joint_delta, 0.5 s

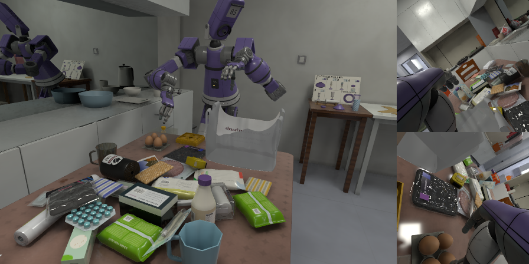R joints 79 31 -63 94 34 -64 5, 607 -87 138, 28 -29 -92, 70 71 0, 35, tips 15 12 124, 15 81 126, 6 43 74, -10 40 66. L joints 56 46 -15 133 31 -84 36, 525 216 326, 42 -3 -91, -91 7 -42, 96, tips 15 26 115, 21 -120 115, 4 -120 116, -13 -121 113. Torso joints 446. Base. Camera 1649 510 465, -89 -34 -31, -37 93 4

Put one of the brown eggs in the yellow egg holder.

R493481481463479535507501t500499500i500500500m500500500r500500500 L406586632460600612439500t500500500i500499500m500500500 B500500500
